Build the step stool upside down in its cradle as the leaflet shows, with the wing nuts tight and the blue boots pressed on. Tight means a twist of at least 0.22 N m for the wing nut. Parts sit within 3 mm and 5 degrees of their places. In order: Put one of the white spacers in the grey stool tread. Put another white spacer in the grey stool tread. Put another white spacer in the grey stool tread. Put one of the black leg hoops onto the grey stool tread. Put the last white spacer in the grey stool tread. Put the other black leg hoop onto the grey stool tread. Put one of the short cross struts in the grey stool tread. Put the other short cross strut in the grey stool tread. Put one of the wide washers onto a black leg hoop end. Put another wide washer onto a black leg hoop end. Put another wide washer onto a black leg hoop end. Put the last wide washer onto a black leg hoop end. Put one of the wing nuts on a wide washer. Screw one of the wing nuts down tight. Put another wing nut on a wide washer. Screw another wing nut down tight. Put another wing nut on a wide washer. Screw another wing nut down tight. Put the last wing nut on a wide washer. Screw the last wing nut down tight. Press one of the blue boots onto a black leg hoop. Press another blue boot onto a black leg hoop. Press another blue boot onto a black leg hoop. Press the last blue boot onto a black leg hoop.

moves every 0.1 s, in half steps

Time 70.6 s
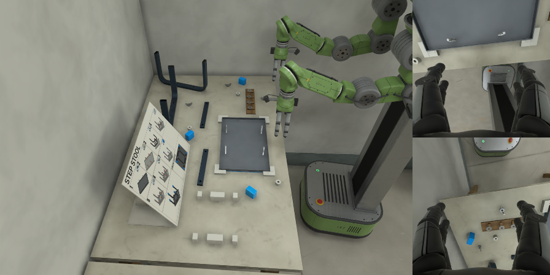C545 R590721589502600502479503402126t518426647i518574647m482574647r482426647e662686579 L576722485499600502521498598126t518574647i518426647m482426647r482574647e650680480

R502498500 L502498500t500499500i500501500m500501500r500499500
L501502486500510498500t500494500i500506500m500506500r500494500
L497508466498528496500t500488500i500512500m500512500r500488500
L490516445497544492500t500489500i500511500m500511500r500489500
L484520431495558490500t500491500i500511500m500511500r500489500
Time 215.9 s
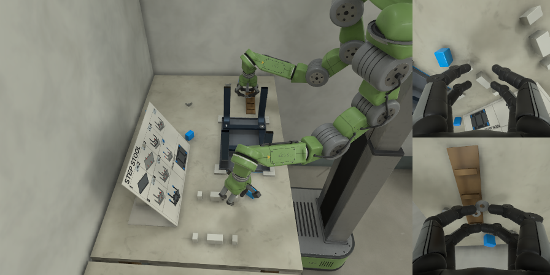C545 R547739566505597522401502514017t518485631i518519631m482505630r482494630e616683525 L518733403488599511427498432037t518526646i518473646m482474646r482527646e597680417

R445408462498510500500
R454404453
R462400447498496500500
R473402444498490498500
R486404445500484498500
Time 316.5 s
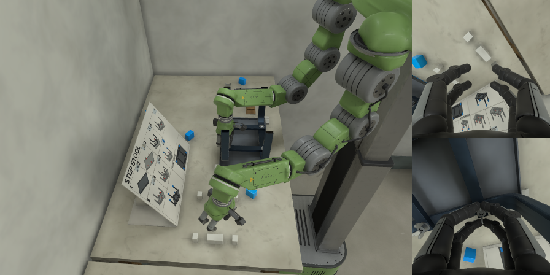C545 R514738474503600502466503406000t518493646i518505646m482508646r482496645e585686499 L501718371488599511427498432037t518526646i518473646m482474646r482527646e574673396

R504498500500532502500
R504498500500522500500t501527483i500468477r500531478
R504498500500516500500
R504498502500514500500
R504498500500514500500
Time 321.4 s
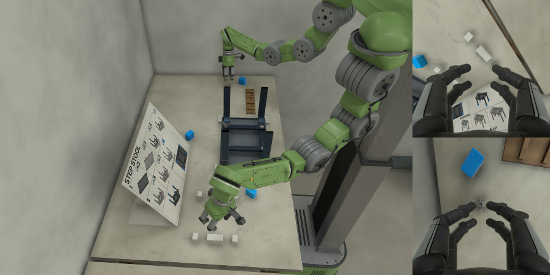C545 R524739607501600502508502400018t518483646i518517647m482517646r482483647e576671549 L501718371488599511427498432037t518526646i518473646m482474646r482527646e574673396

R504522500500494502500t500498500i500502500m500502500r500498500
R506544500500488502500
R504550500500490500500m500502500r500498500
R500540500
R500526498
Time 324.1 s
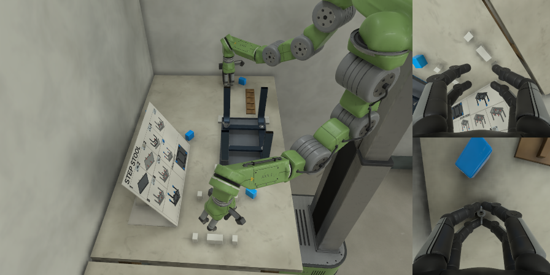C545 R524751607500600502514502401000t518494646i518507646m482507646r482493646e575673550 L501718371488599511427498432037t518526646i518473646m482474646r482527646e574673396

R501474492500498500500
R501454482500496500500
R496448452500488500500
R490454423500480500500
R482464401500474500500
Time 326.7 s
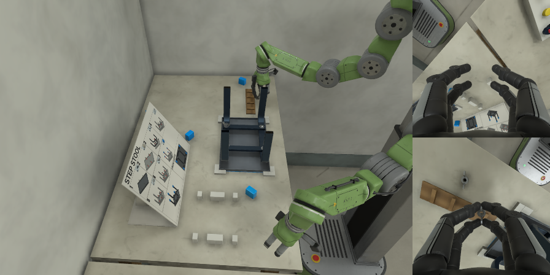C545 R562737557499600503541503409000t518494646i518507646m482507646r482493646e627677512 L549718350487599511428498431037t518526646i518473646m482474646r482527646e622673376

B488504501
hold
hold
R494504502
hold
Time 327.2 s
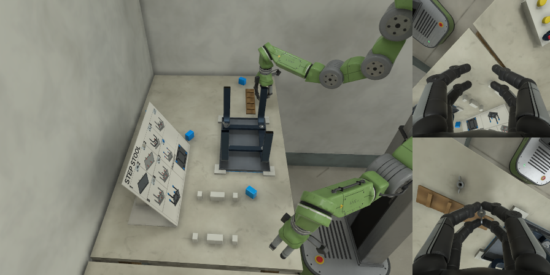C545 R564738556500600503541503409000t518494646i518507646m482507646r482493646e629677511 L552718349488599511428499431037t518526646i518473646m482474646r482527646e625673375

hold
hold
hold
hold
hold
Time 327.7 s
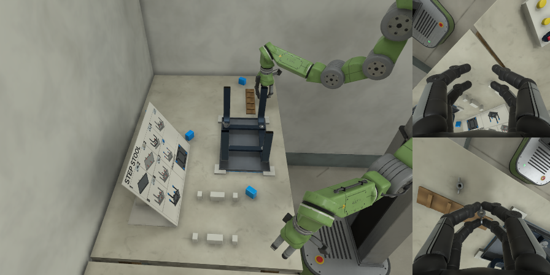C545 R566737556499600503541503409000t518494646i518507646m482507646r482493646e630677511 L553718348487599511428498431037t518526646i518473646m482474646r482527646e625673375

hold
R499470490500496500500
R498438478500490502500
R493414468500486502500
R491400465498484500500
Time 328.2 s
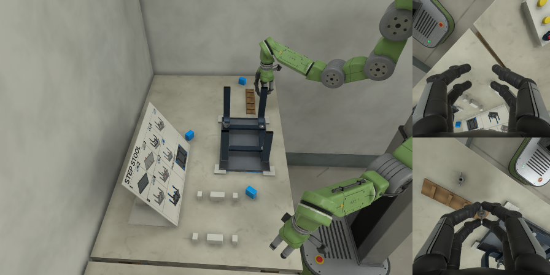C545 R564727552498600503547504412000t518494646i518507646m482507646r482494646e630675509 L553718349488599511428498431037t518526646i518473646m482474646r482527646e625673375

R489388465498482500500
R489388467498480500500
R487394459498480500500e487432491
R486404447498480498500e493422485
R486412429498480498500e494424476
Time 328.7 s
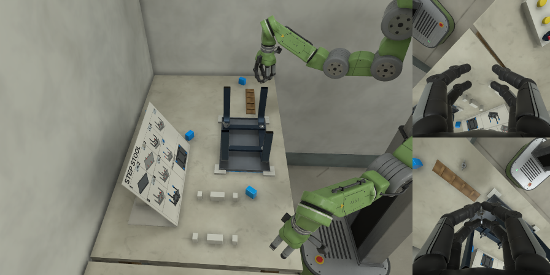C545 R560699541497600502561504421000t518494646i518507646m482507646r482494646e628660506 L553718349488599511428499431037t518526646i518473646m482474646r482527646e625672375

R485426413498480498500e496440470
R482452399500478498500
R481482391500478498500
R479514393500478498500
R480536399500480498500r500516492
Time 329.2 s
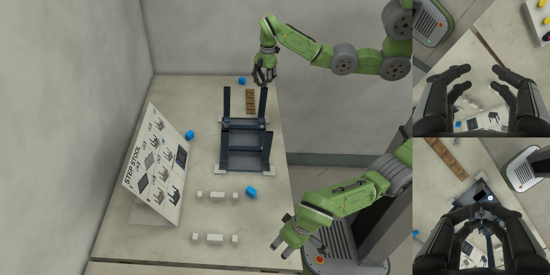C545 R555690515498600503575503434000t518494646i518507646m482507646r482494646e627653497 L553718348488599511428498431037t518526646i518473646m482474646r482527646e625673375

R484554405498480500500e497534468
R487566411498480500500e504534472
R489574417498480500500
R490574421498480502500
R490576423498482502500
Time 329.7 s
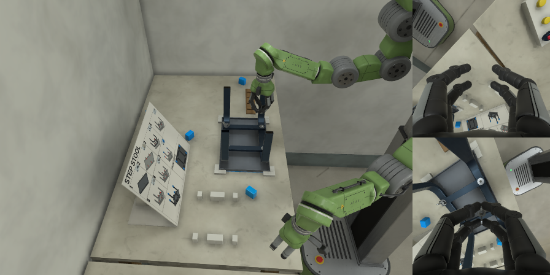C545 R550707491499600502586502449000t518494646i518507646m482507646r482493646e627662489 L553718349488599511428498431037t518526646i518473646m482474646r482527646e625673375

R490576425500482502500
R486576427500482502500
R486574429498482502500
R491560441498486502500
R495544458498490502500
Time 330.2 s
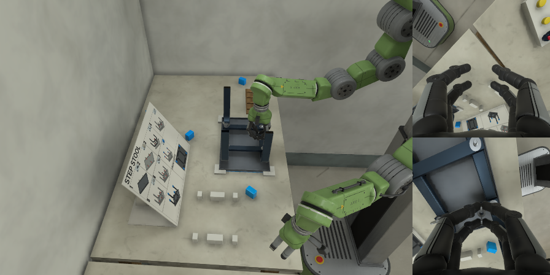C545 R547727472499600503593502463000t518494646i518507646m482507646r482493646e624670483 L553718348488599511428498431037t518526646i518473646m482474646r482527646e625673375

R498524478498494502500
R501510492
hold
R502500502
hold
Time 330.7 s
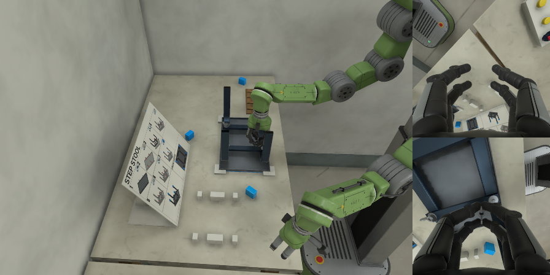C545 R546730469498600502594503466000t518494646i518507646m482507646r482493646e624672482 L553718348488599511428498431037t518526646i518473646m482474646r482527646e625673375

hold
R504500502
R508502501
R512502501
R512504503
R512504503
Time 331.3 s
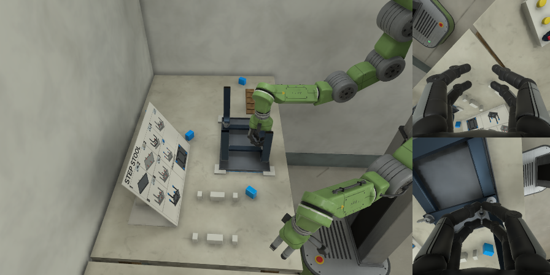C545 R548731469498600502594503466000t518494646i518507646m482507646r482493646e625672482 L553718348488599511428498431037t518526646i518473646m482474646r482527646e625673375

R512504503
R514504501
R514504501
R512502501
R512504503
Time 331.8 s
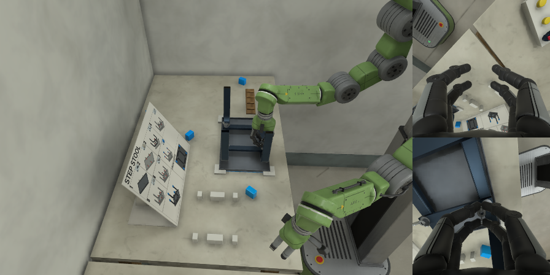C545 R551732469498600502594503466000t518494646i518507646m482507646r482493646e628674483 L553718348488599511428498431037t518526646i518473646m482474646r482527646e625673375

R512504503
R512504501
R514504501
R514506503
R510506503
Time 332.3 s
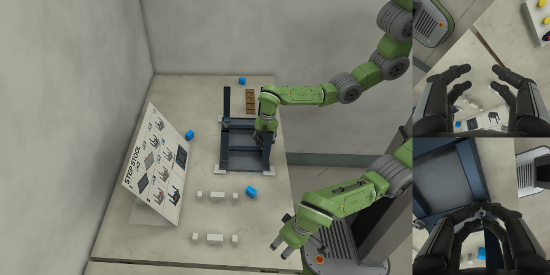C545 R554734469498600502594503466000t518494646i518507646m482507646r482493646e631675483 L553718348488599511428498431037t518526646i518473646m482474646r482527646e625673375

R508506501
R506508502
R504510500
R502508500
R500506502
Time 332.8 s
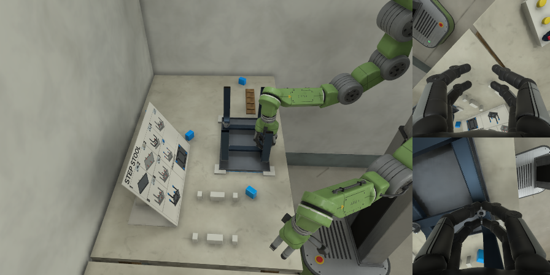C545 R554736469498600502594503466000t518494646i518507646m482507646r482494646e632676483 L553718348488599511428498431037t518526646i518473646m482474646r482527646e625673375

hold
R502502502
R502500500
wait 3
R502502500
R502506500500514500500
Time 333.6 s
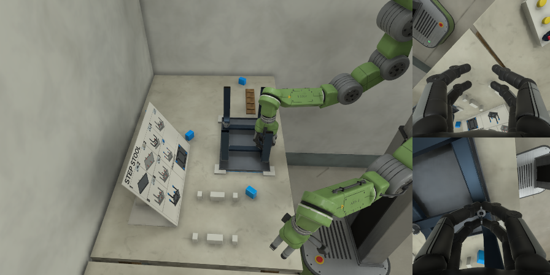C545 R554737469498600502594503466000t518494646i518507646m482507646r482494646e632676483 L553718349488599511428498431037t518526646i518473646m482474646r482527646e625673375

R502508500500538500500
R502506500500556500500m500483492r500515493
R502506500500566500500
R502506500500572500500
R502506500500572500500
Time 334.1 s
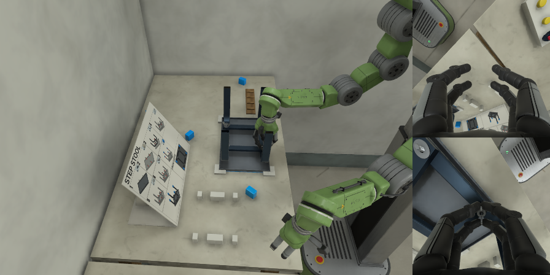C545 R555737470498600503567503425000t518494646i518507646m482507646r482494646e632678483 L553718349488599511428498431037t518526646i518473646m482474646r482527646e625673375

R504506500500556498500
R504506500500530498500
hold
hold
R504504500t500510496i500488495m500488495r500511495
R504502500t500503498i500496498m500496498r500504498
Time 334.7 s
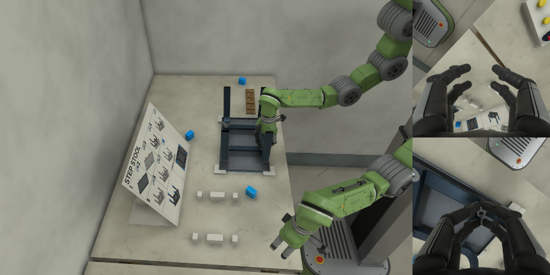C545 R555737470500600503545503411000t518493646i518507646m482507646r482493646e631678483 L553718349488599511428498431037t518526646i518473646m482474646r482527646e625673375

Rt500499500i500501500m500501500r500499500
R502502500t500499500i500501500m500501500
R500496506t500499500i500502500m500502500r500499500
R499488510t500498500i500502500m500502500r500498500
R495482514t500495500i500506500m500506500r500494500
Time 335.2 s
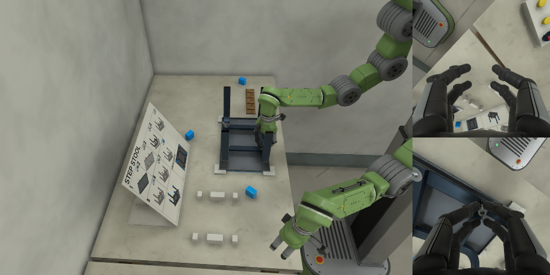C545 R554736471500600503545503411006t518490646i518512647m482512647r482490646e631678483 L553718348488599511428498431037t518526646i518473646m482474646r482527646e625673375

R491480515t500489500i500512499m500512499r500489500
R487482513t500485500i500517499m500518499r500484500
R483488507t500482500i500523498m500521499r500482500
R478494506t500482500i500518500m500518500r500481500
R474498506t500482500i500516500m500516500r500481500
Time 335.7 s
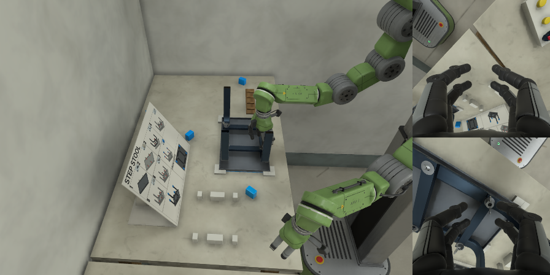C545 R549733473500600503545503411056t518465647i518537646m482537646r482467646e627676483 L553718348488599511428498431037t518526646i518473646m482474646r482527646e625673375

R477500508t500483500i500514501m500515501r500481500
R479498512t500483500i500516501m500516501r500481500
R485498517t500483500i500517500m500517500r500482500
R490498521t500485500i500518500m500518500r500482500
R495498514t500489500m500512500
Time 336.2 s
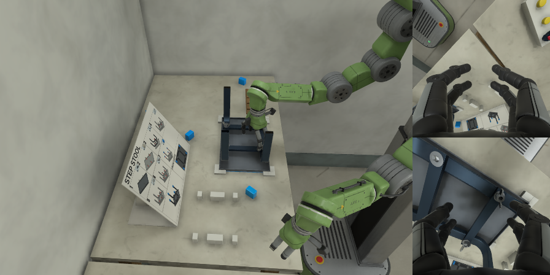C545 R544733476500600503545503411108t518439647i518563647m482563647r482438647e622674484 L553718348488599511428498431037t518526646i518473646m482474646r482527646e625673375

R498498506t500493500i500506500
hold
hold
Rt500504500m500498500r500503500
Rt500512503m500492502r500508502
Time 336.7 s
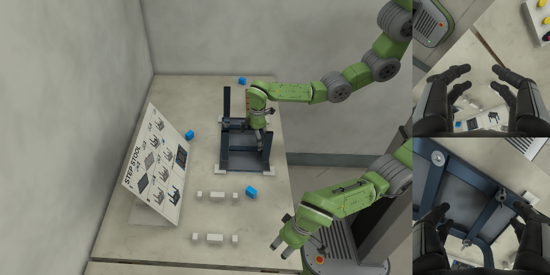C545 R544733477500600503545503411113t518436647i518566647m482565647r482436647e622674484 L553718348488599511428498431037t518526646i518473646m482474646r482527646e625673375

Rt500512503m500492502r500508502
Rt500512503m500492502r500508502
Rt500512501m500492501r500508501
Rt500509501m500492501r500508501
Rt500507500m500492501r500508501
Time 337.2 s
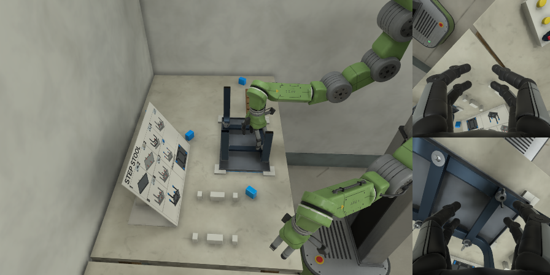C545 R544733477500600503545503411095t518455651i518566647m482552650r482449649e622674484 L553718348488599511428498431037t518526646i518473646m482474646r482527646e625673375

Rt500505500m500492501r500508501
Rm500492500r500508500
Rt500503499m500492500r500508500
Rt500503499m500493500r500506500
Rt500503499m500494500r500505500
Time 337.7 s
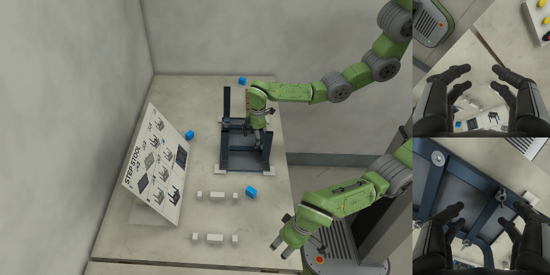C545 R544733477500600503545503411089t518461650i518566647m482541650r482460650e622674484 L553718348488599511428498431037t518526646i518473646m482474646r482527646e625673375

R502500502t500504499r500504500
R502508502t500504498m500497499r500503499
R500518500t500504498r500502499
R500522500t500504498m500498499r500502499
R498518502t500503499m500498499r500502499
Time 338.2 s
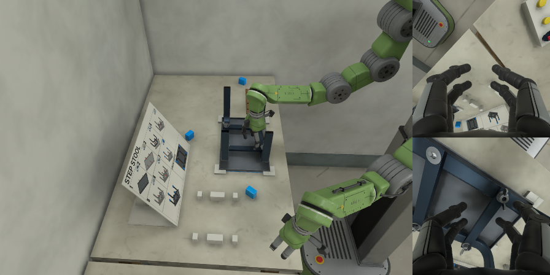C545 R544737476500600503545503411082t518468647i518566647m482536649r482464649e621675484 L553718348488599511428498431037t518526646i518473646m482474646r482527646e625673375

R487508507m500498499r500502499
R473500514m500498499r500502499
R472496524m500498499r500502499
R481498534m500498499r500502499
R497498538i500499500m500498499r500502499
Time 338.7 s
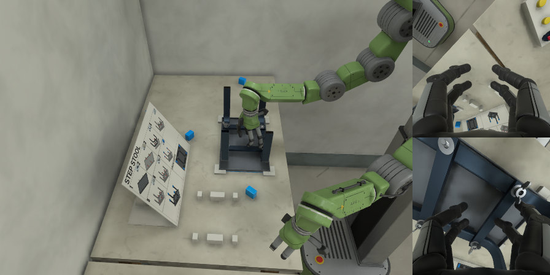C545 R538737482500600503545502411085t518468647i518569646m482533647r482468647e616673485 L553718348488599511428498431037t518526646i518473646m482474646r482527646e625673375

R511496537m500498499
R528498530
R544502519
R546504500
R545504482
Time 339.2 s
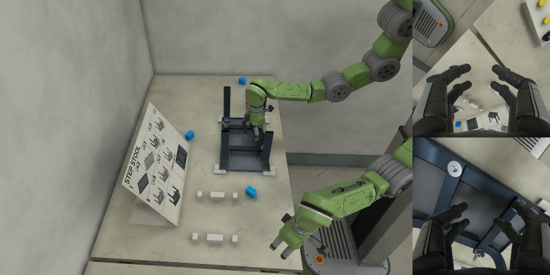C545 R546737486500600503545503411078t518468647i518563647m482531647r482469647e623676488 L553718349488599511428498431037t518526646i518473646m482474646r482527646e625673375

R530500468i500503499
R515500459
R493500460
R475498466
R465498483
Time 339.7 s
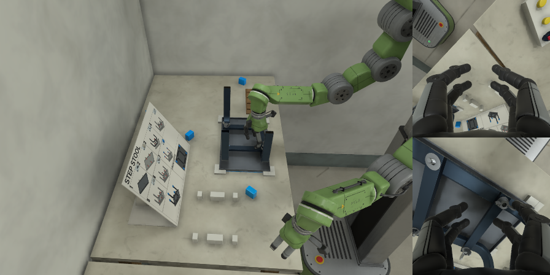C545 R545738477500600503546503411081t518468647i518566646m482531647r482469647e623676485 L553718348488599511428498431037t518526646i518473646m482474646r482527646e625673375

R462498499
R465500519
R474502532
R493502541
R509498541
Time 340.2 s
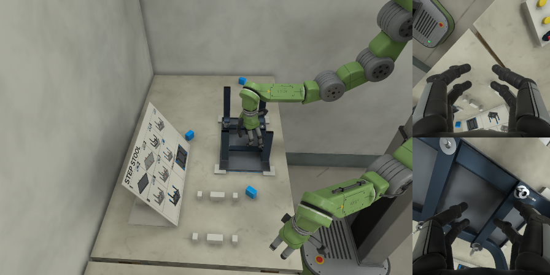C545 R539738483500600503546502411082t518468647i518567646m482531647r482469647e616674486 L553718348488599511428498431037t518526646i518473646m482474646r482527646e625673375

R525498534
R534498523
R541500507
R542502493i500501500
R532502477
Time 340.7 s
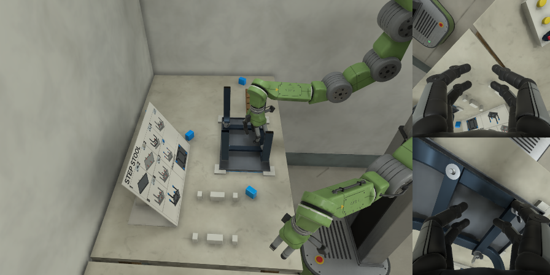C545 R546738486500600503545503411079t518468647i518563647m482531647r482469647e625677487 L553718348488599511428498431037t518526646i518473646m482474646r482527646e625673375

R521502466
R503500462
R487500463
R470498472
R461500485
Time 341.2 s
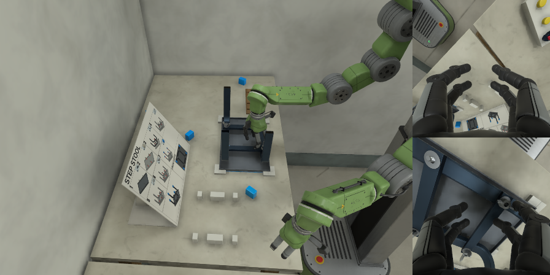C545 R544739477500600503546503411081t518468647i518566647m482531646r482469647e623677485 L553718348488599511428498431037t518526646i518473646m482474646r482527646e625673375

R460498505
R468496523
R481496538
R498496544i500498501e495492514
R517498541e513500515
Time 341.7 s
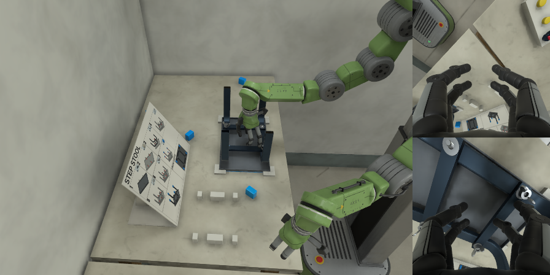C545 R538738484500600503545502411083t518468647i518567646m482531646r482469647e616674486 L553718348488599511428498431037t518526646i518473646m482474646r482527646e626673375

R531500534e527508512
R539502517e535512507
R540498501
R537500483
R528498470
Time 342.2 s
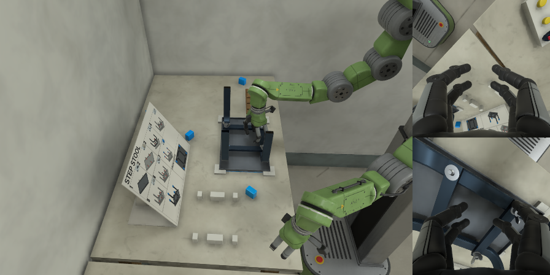C545 R547738485500600503545503411079t518468647i518564648m482531646r482469647e625676487 L553718349488599511428499431037t518526646i518473646m482474646r482527646e626673375

R513498463
R499500460
R479500468
R466498479
R459498495
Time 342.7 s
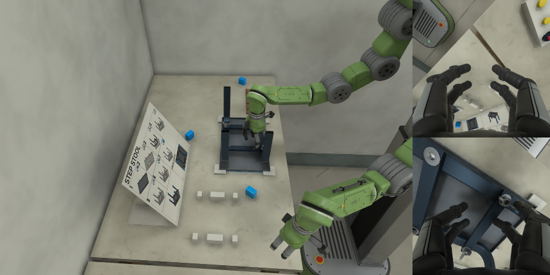C545 R545739477500600503546503411082t518468647i518567647m482531646r482469647e622675484 L553718348488599511428498431037t518526646i518473646m482474646r482527646e626673375

R463498511
R472498530
R487498543
R508498546i500497501
R527498536
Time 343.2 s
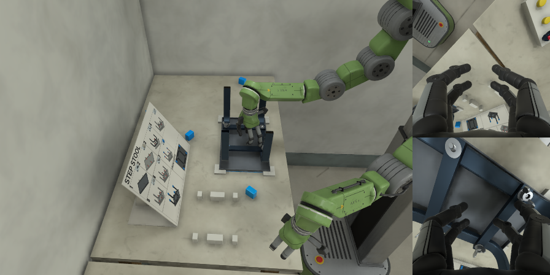C545 R539739485500600503545502411084t518468647i518568646m482531646r482469647e617673487 L553718348488599511428498431037t518526646i518473646m482474646r482527646e626673375

R538498523
R541498507
R539498491
R536500477
R523500466i500503499
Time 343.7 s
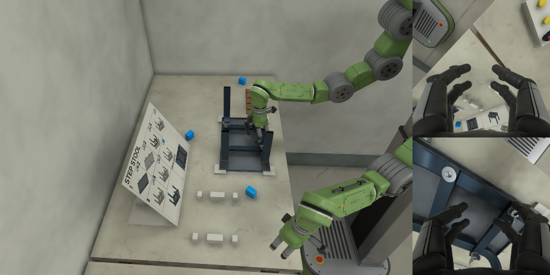C545 R548738484500600503545503411079t518468647i518563648m482531646r482469647e626677487 L553718349488599511428498431037t518526646i518473646m482474646r482527646e626673375

R507500461
R489500465
R474498474
R465498491
R464498503
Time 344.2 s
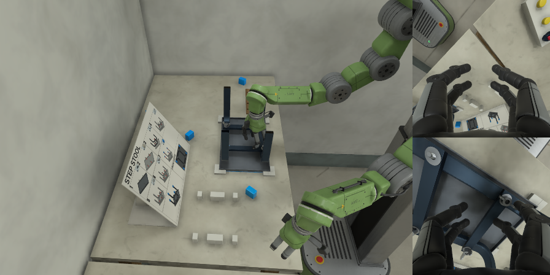C545 R543739478501600503546503411083t518468647i518568646m482531646r482469647e622675485 L553718348488599511428498431037t518526646i518473646m482474646r482527646e626673375

R479498508
R493498507
hold
hold
R505490492t500503500m500497500r500503500
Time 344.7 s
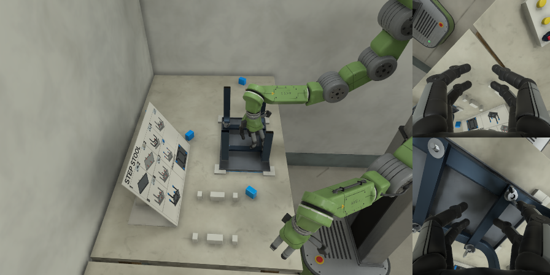C545 R541738478500600503545503411085t518469647i518570646m482531646r482469647e619674485 L553718348488599511428498431037t518526646i518473646m482474646r482527646e626673375

R509482483t500509500m500492500r500509500
R509476481t500506500i500497501m500495500r500506500
R511476483t500504499i500489502m500494499r500507499
R513478483498496500500t500502500i500497500m500498500r500502500
R517482481498490500500t500505500i500494499m500496500r500505500
